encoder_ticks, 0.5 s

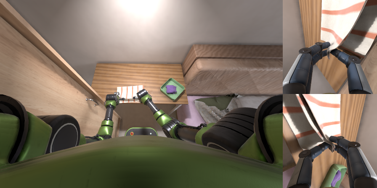R joints -33 4 73 -2 -74 29, 510 -1 853, 69 5 -72, 72 6 69, 0, tips 0 -6 141, 12 7 144, -12 6 144. L joints 2 -10 86 0 -68 2, 496 242 849, 74 6 -67, -67 -5 -74, 0, tips 0 5 141, 12 -7 144, -12 -7 144. Torso joints 806. Base. Head 0 66. Camera 92 1 1789, 41 0 -91, 0 -100 0
1673,2093,2880,2026,1208,2380,0,0,-6,141,12,7,144,-12,6,144,2074,1939,3021,2044,1273,2073,0,0,5,141,12,-7,144,-12,-7,144,806,0,0,2048,2048,2799

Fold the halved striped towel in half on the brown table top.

1663,2103,2806,2037,1255,2373,0,0,9,133,12,-6,139,-12,-6,138,2074,1932,2966,2043,1336,2084,0,0,-10,133,12,5,138,-12,6,138,806,0,0,2048,2049,2798
